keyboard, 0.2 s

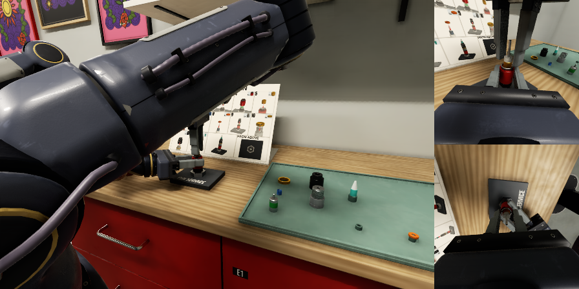R -64 188 605, 0 100 0, -25 0 -97, 28. L -63 228 605, 92 9 39, 39 0 -92, 29. Base. Camera 288, -1 29 96, 100 3 0

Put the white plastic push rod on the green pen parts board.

R> x3 L> x29
